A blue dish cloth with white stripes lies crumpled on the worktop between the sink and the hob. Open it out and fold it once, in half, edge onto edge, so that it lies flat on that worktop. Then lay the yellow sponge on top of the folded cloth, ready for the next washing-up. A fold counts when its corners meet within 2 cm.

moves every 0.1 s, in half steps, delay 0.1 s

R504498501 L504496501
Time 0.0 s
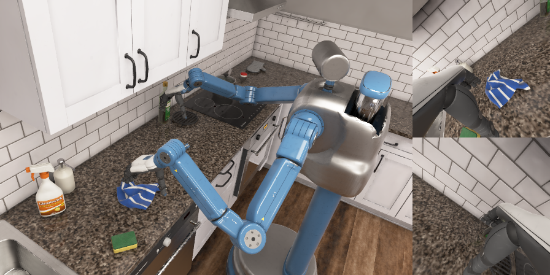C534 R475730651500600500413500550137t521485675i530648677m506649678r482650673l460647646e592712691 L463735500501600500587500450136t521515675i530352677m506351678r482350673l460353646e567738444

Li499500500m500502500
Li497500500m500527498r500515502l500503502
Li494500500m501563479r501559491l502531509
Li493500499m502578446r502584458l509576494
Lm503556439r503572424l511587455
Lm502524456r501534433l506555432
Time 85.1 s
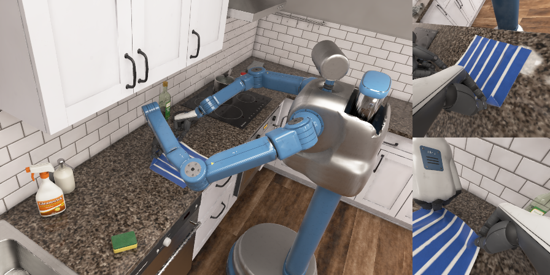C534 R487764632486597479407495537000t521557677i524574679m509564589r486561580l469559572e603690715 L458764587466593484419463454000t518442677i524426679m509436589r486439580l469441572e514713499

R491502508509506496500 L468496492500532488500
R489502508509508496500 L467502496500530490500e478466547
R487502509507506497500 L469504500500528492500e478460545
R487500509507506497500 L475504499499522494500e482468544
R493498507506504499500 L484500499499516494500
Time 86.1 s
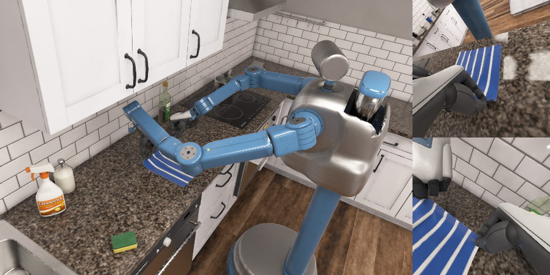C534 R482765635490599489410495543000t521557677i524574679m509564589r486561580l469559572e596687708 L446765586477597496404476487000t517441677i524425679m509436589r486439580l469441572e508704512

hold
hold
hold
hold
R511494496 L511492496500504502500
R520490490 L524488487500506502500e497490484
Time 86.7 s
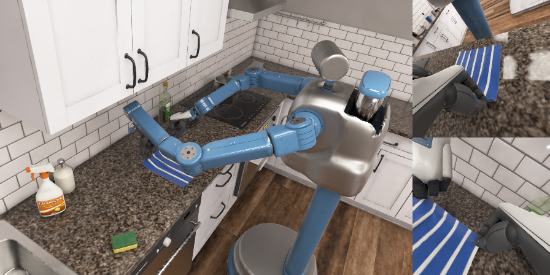C534 R482765635490599489410495544000t521557677i524574679m509564589r486561580l469559572e596687708 L446765586476597496404476487000t517441677i524425679m509436589r486439580l469441572e508704512

R535484481502500500500e498492500 L541482478500510500500e497474462
R550478472504500499500e498488500 L555478469500514500500e498466445
R564478461504498499500e498490500 L571478458500520500500e505476432
R573482455504498497500e498494500 L582480452502524500500e512486426
R579490454505498495500e495498495 L590488448502524498500e514478426
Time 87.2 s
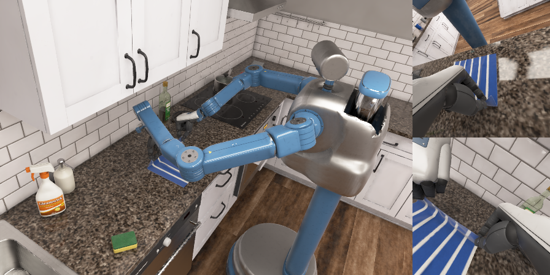C534 R493761628489599491410494543000t521557677i524574679m509564589r486561580l469559572e597685710 L459761578473596500404473500000t517441677i524425679m509436589r486439580l469441572e509699497

R581496454505498495500e492500491 L590494448499524496500e519480429
R579504454505498495500e492504489 L588500448499522496500e520488437
R573508455e489510486 L584508451499520496500e522498445
R567514459503498495500e489514484 L577514457499514496500
R564520461503498495500e488516482 L572518460499510496500t509460481
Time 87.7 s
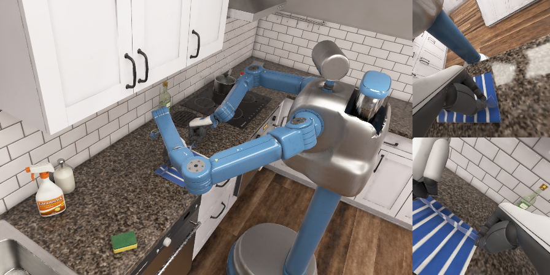C534 R511761618490599495410494542000t521557677i524574679m509564589r486561580l469559572e597685709 L479761567473596505405472517000t517441677i524425679m509436589r486439580l469441572e515694475

R562524464505498495500e488520482 L568522460499506496500
R559524466e488520480 L566522463499506496500
R553524469e488518478 L561522468
R546520473504500497500 L552516472500504498500
R535514481 L539512478
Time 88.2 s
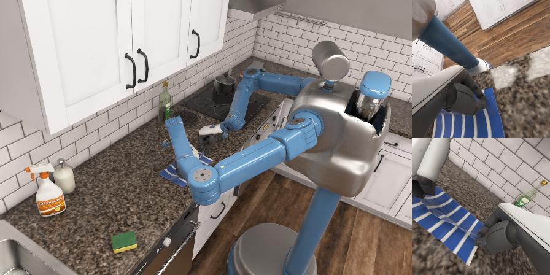C534 R527767609492600497409494541000t521557677i524574679m509564589r486561580l469559572e594690706 L497767556474596506407473524000t517441676i524425679m509436589r486439580l469441572e522694463

R524510487502498498500 L528508486500502498500
R513504495
R506500499 L506500499
hold
hold
